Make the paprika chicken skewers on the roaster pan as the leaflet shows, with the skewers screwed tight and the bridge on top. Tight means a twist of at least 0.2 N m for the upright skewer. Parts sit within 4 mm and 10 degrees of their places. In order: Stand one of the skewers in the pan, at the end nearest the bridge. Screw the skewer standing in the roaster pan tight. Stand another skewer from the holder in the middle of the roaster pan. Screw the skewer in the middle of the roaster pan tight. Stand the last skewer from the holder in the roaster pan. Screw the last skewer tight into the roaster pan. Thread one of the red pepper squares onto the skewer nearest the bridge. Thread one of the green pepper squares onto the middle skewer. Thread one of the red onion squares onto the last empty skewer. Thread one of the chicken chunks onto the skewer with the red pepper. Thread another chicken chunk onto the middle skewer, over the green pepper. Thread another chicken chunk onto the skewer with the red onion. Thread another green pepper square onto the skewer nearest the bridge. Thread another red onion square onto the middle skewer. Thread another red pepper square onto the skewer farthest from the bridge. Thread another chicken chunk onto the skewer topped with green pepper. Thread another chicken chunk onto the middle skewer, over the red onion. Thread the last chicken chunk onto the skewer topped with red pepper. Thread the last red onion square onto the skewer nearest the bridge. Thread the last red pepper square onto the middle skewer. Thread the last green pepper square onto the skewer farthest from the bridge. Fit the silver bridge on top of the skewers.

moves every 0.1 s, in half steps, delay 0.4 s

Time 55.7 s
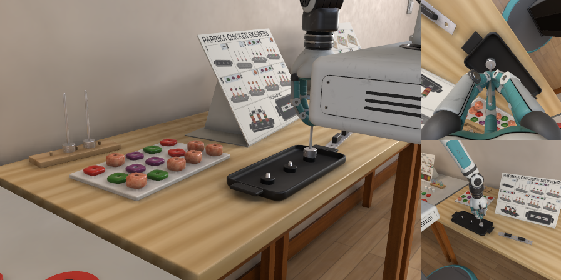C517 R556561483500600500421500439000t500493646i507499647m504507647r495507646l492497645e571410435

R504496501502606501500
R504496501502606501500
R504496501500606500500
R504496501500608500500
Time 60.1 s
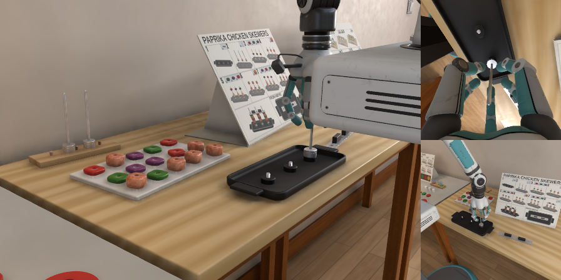C517 R556562483502600494541505591045t500470647i529490647m518525647r482525646l471491646e570412438

R499524504467500490500
R499526502471500492500
R502528501481502493500
R503526499
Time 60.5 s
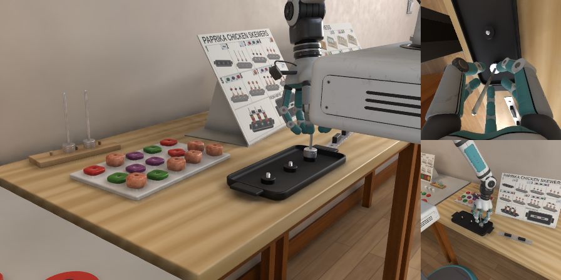C517 R556567484509595471534524591045t500470647i529490647m518525647r482525646l471491646e566420450

R501524498502500501500
R501522498508500503500t500501500i499500500m500499500
R501520496508500503500t500502499i498501499m499498499r501498499l502500499
R501516496508500503500t500505498i493503497m495493497r504494497l507502497
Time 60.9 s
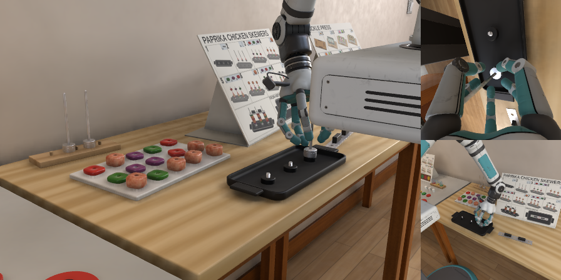C517 R556572484514587452536540584045t500470647i529490647m518525647r482525646l471491646e563432461

R501510498506500502500t500502500i498501500m499498500r501499500l501500500
Rt500503501i497501501m498497501r502498501l502501501
Rt500502501m499499502r501499502l501500502
Rt500504501i497501501m498497501r502497501l503501501
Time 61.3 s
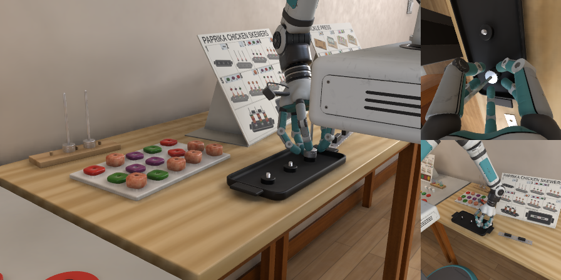C517 R556577484513588455536538585044t500471647i528491646m518524647r482524646l471491646e562434463

Rt500505500i495501500m497496500r503496500l504501500
Rt500505500i495502500m497496500r503496500l505502500
Rt500501500i495502500m496495500r503495500l505502500
Ri495502500m500500499r503496500l505502500
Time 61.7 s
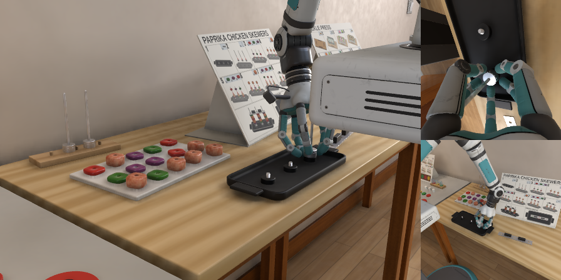C517 R556579484513589457536536586036t500474647i525492647m515520647r484522646l474491646e562434463

Rt500500499i499500500m500500499r503495500l502501500
Rr502497500l500500499
Rt500511495i486505492m490486493r507490493l513504493
Rt500519491i475508484m484478485r514481485l523507486
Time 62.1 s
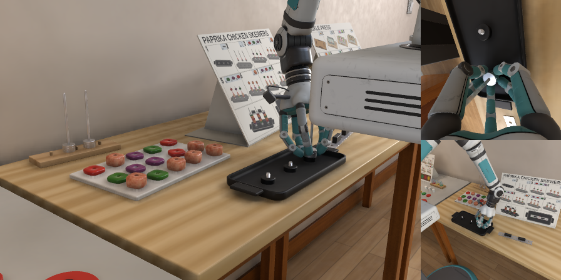C517 R556579484513589457536536586028t500477648i521493647m513518648r487517647l479493647e562434463

Rt500519490i474509483m484478485r514480484l524508485
Ri475509484r514481485
Ri476509485l523506486
hold
Rt500519490l524506486
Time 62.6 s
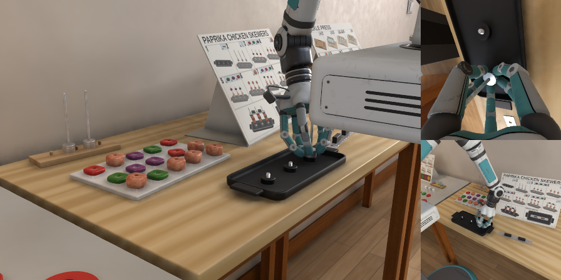C517 R556579484513589457536536586023t500478647i518493646m511516646r490514646l481494646e562434463

Ri476510484m485478485l524506485
Rt500520489i474510483m484477484r514479484l526506484
R503498499500510500500t500522487i471511479m482475480r516477480l529507481
R505498498498524499500t500525485i469512476m481472477r517474477l532508478
R505498498498534499500i469512476l532508477
R505498498498536499500i468513476m479473477
R505498498498538499500r516475478
R503498497498538499500i469514476m477475477l532506478
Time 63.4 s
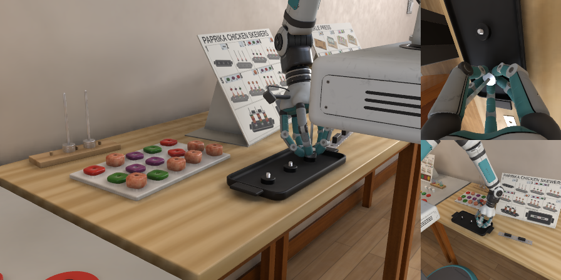C517 R556579484511590458538535585023t500478647i518493646m511516647r490514646l481494646e563433463

R503498499497538501500
R503498499496536501500i469516476m475477477r514474480l532504478
R504498499496538501500
R503498499498538499500m472479477r513473480l533502478
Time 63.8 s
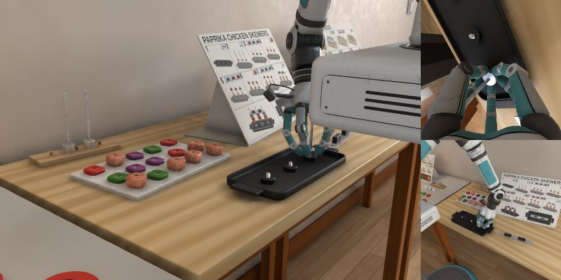C517 R556579484500590457558535573023t500478647i518492647m514514647r492514645l481495646e567433464

R503498499498538499500
R503498499497538501500t500525484i469518475m469481477r512473480l533500478
R503498499497528501500i470520475m467483477l533498478
Rm466484477l534495478
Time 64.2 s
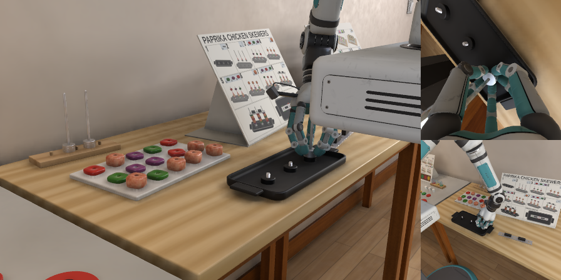C517 R556579484489590457575536555023t500478647i518492647m517512646r492515645l481496646e571432464

Rt501525484i471521475m465485477r512472480l535494478
Rt501525484m464486477r512472479l535493477
hold
Rt501525484i471521475m463487476r512472479l536494476
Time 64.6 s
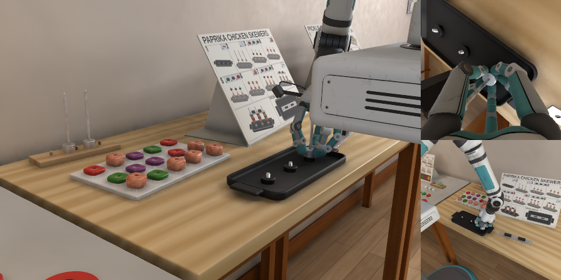C517 R556579484479590462586536536023t500478647i517490647m518509646r492515645l480498646e575431463

Rt501525484i472518476m463488476r512472479
R501496496t501526484i472512479m462489476
hold
Rt501526484i473510480l537495475
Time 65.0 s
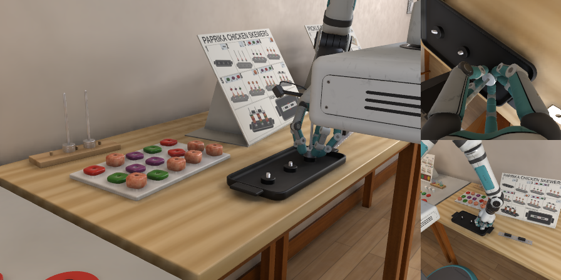C517 R556579484479590462586536536023t500478647i517496646m517509646r491514645l480495646e575431463

Rt501526484
Rt501526484
R501494496496508499500t501526483i473509480
R501494496496518499500t501526483r512472479l537496474
R504496495496528501500t501526483i472509480
R504496495496532501500t502526483m463490477
R502494494496532501500t502526483i473510480r511472480
R501494496496532499500t502526484r510472481l538494474
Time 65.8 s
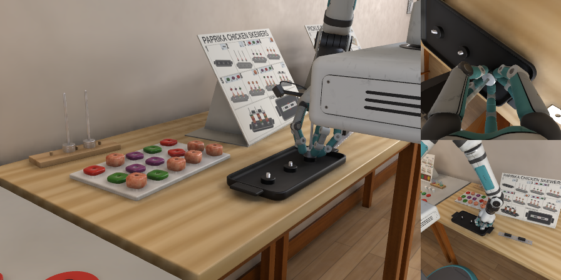C517 R556579484478590463586536535023t500478647i517497645m517509646r491514645l480493647e575431463

R501496496496528499500t502526484r508471481l538493474
R501496496497518501500t502526483i474511480m465490478r508470479l535510473
Rt502524484i481505486m483486485r513468476l520527482
Rt500522486i484503489m486484485r516469475
